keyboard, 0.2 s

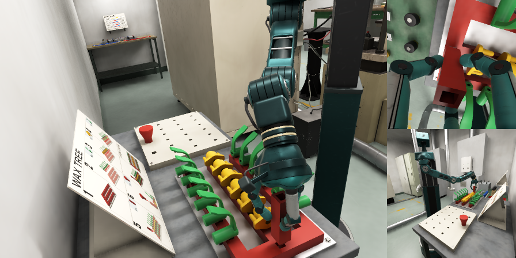R 123 400 379, -2 100 -6, -10 5 99, 28, tips 0 -21 152, 20 11 152, -20 11 152. Base. Camera 1369, -6 44 90, 99 13 0

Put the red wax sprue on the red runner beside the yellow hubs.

> f4 w1 q1 x15 middle 0 0 -1
